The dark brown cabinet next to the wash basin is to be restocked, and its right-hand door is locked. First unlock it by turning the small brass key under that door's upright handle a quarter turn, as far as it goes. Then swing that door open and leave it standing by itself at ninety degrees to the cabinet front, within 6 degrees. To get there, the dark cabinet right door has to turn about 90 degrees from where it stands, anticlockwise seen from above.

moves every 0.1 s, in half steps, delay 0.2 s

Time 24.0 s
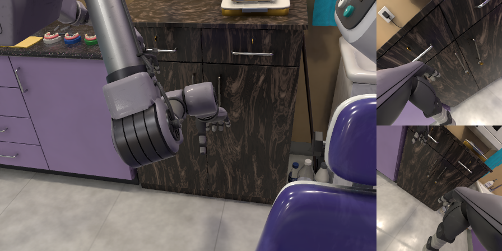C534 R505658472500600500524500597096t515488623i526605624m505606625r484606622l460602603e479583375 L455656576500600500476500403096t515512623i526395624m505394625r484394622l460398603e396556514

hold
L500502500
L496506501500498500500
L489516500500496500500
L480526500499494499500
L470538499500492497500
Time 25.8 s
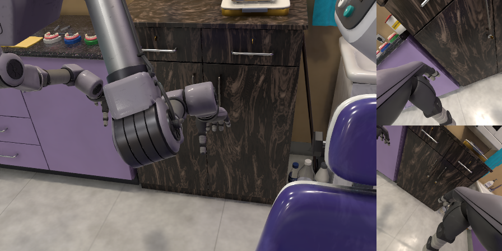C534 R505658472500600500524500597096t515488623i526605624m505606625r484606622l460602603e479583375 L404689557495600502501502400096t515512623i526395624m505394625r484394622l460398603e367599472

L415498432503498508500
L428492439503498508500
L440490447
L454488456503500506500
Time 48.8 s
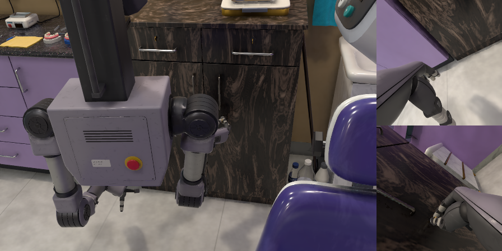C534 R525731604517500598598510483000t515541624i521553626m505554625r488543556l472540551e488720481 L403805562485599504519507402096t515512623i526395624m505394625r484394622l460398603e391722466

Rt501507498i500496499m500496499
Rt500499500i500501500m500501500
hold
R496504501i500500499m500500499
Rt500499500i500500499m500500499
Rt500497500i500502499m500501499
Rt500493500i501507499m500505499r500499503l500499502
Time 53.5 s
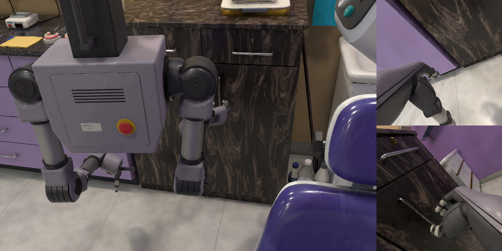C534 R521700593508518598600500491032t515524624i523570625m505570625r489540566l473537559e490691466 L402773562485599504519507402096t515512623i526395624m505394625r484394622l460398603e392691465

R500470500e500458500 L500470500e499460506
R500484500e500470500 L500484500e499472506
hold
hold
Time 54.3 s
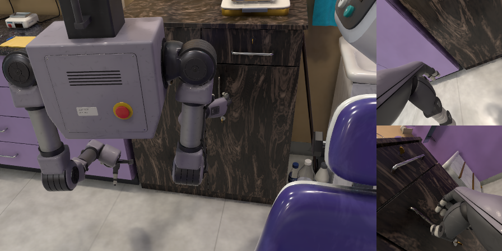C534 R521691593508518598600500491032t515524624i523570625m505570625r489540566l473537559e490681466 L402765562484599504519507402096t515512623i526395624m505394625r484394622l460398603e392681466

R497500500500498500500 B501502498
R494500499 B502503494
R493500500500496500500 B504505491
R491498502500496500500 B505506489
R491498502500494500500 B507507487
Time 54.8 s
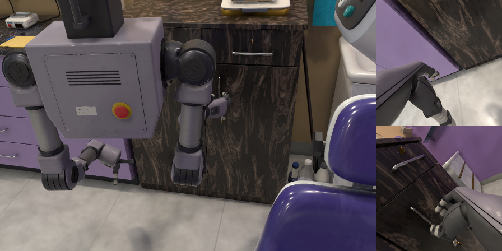C534 R521691592508518598600500492032t515524624i523570625m505570625r489540566l473537559e489681466 L403765564484599504517507402096t515512623i526395624m505394625r484394622l460398603e391681468

R488500501501494502500 B508508484
R487500500500492500500 B509510482
R483498501500492500500 B510511480
R482500500500492500500 B511511479
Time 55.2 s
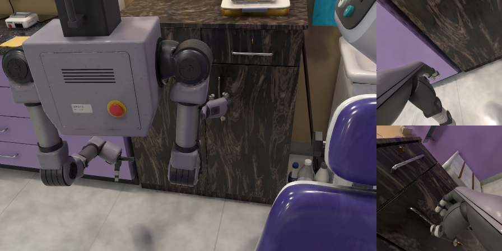C534 R521691592508518598600501492032t515524624i523570625m505570625r489540566l473537559e486681466 L404765569485599505513507401096t515512623i526395624m505394625r484394622l460398603e388681473

R483500502500492500500 B511511478
R486500502500490500500 B511512478
R486500499500490500500 B511512477
R482500498500490500500 B511512478
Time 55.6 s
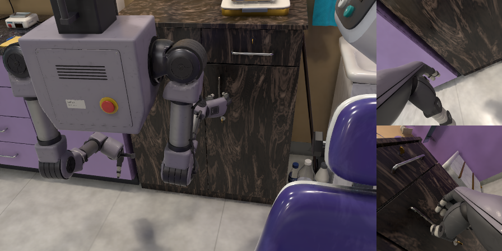C534 R521691593508518598600501492032t515524624i523570625m505570625r489540566l473537559e481681467 L407765576485599506507507400096t515512623i526395624m505394625r484394622l460398603e384681482

R483500500500492500500 B511512479
R486500500500492500500 B510511480
R487500499500492500500 B509510481
R489498498500494500500 B508509483
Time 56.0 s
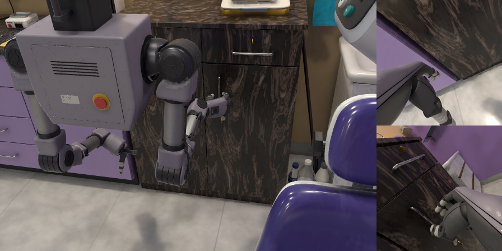C534 R521691593508518598600501492032t515524624i523570625m505570625r489540566l473537559e477681467 L409764584485599507500507400096t515512623i526395624m505394625r484394622l460398603e381681491

R490500499500494500500 B507508485
R492500501 B506506487
R494500500500496500500 B505505490
R496498499 B504504493
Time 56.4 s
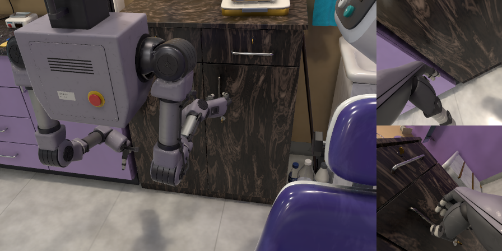C534 R521691592509518598600501491032t515524624i523570625m505570625r489540566l473537559e474681468 L412764588486599507496507400096t515512623i526395624m505394625r484394622l460398603e379681497

hold
hold
hold
hold
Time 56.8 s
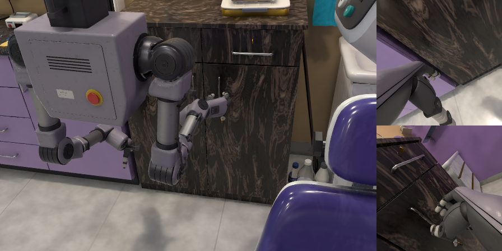C534 R521691593509518598600501491032t515524624i523570625m505570625r489540566l473537559e473681468 L412764590486599507495507400096t515512623i526395624m505394625r484394622l460398603e379681499

hold
hold
hold
hold
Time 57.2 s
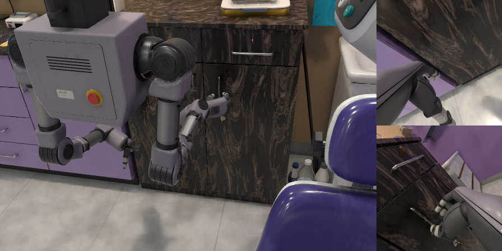C534 R521691592509518598600501491032t515524624i523570625m505570625r489540566l473537559e473681468 L412764590486599507495507400096t515512623i526395624m505394625r484394622l460398603e379681499

hold
L500498500
R500502500e499492502 L500492500e500492500
Re499484502 L500486500e500486500
Re497478503 L500480500e502478501
Re497474503 L500476500e500476500
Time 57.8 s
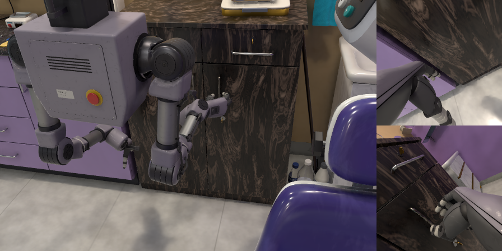C534 R521691592509518598600501491032t515524624i523570625m505570625r489540566l473537559e473679468 L412763590486599507495507400096t515512623i526395624m505394625r484394622l460398603e379680499

Re496470505 L500470500e500470500
Re495466506 L500468500e500466500
Re495462509 L500464500e500462500
Re495458509 L500460500e500460500
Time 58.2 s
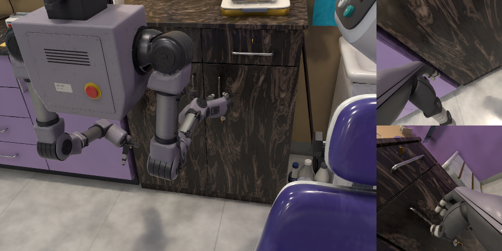C534 R521691592509518598600501491032t515524624i523570625m505570625r489540566l473537559e472673469 L412758590486599507495507400096t515512623i526395624m505394625r484394622l460398603e379673499

Re494458511 L500458500e500458500
Re494458513 L500458500e500458500
Re494458513 L500456500e500458500
Re494456516 L500456500e500456500
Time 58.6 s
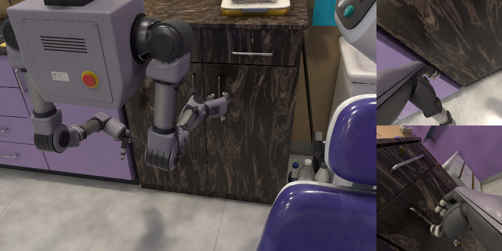C534 R521691592509518598600501491032t515524624i523570625m505570625r489540566l473537559e471664471 L412749590486599507495507400096t515512623i526395624m505394625r484394622l460398603e379665499

Re496456517 L500458500e500456500
Re495456519 L500460500e500458503
Re495458519 L500462500e500460503
Re498464519 L500466500e500464503
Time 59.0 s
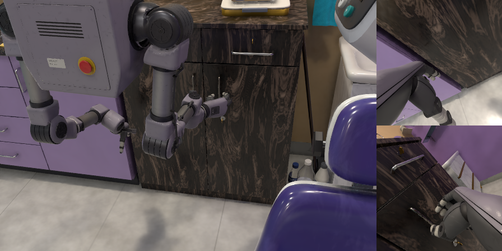C534 R521691592508518598600501491032t515524624i523570625m505570625r489540566l473537559e470655475 L412740590486599507495507400096t515512623i526395624m505394625r484394622l460398603e379655499

Re499470517 L500470500e500470500
R500498500e500474513 L500474500e500476500
Re500480510 L500480500e500480500
L500486500e500486500
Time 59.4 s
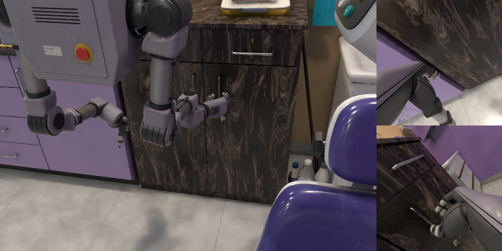C534 R521691592508518598600501491032t515524624i523570625m505570625r489540566l473537559e470648478 L412733590486599507495507400096t515512623i526395624m505394625r484394622l460398603e379649499

L500490500e500492500
hold
hold
L500500500
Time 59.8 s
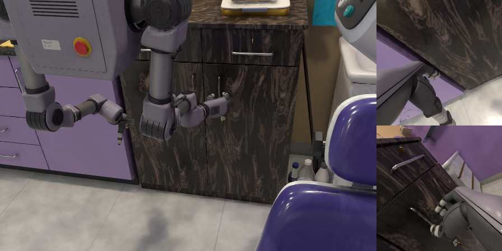C534 R521691592509518598600501491032t515524624i523570625m505570625r489540566l473537559e470646479 L412730590486599507495507400096t515512623i526395624m505394625r484394622l460398603e379647499

hold
hold
R501500506503498500500t500502500i500499500m500498500
R503502513t500504500m500499500
R505504519503496500500t501513497i500495499m500495498r500500498l500501499
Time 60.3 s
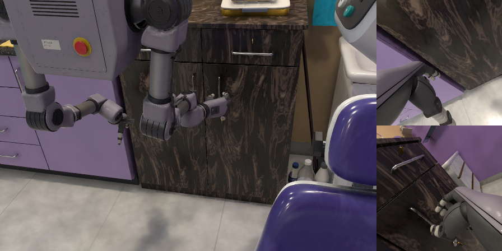C534 R521691592509518598600501491032t515524624i523570625m505570625r489540566l473537559e470646479 L413730590486599507495507400096t515512623i526395624m505394625r484394622l460398603e379647499

R506502524506494499500t500502500i500499500m500499500r500500501l500500501
R506504524507494498500t500502500i500499500m500499500r500501500l500500501
R506504524507494498500t501509498i500496499m500495499r500500498l500500499
R505504525506496499500t500497501i500499501m500499501r500499500l500501500
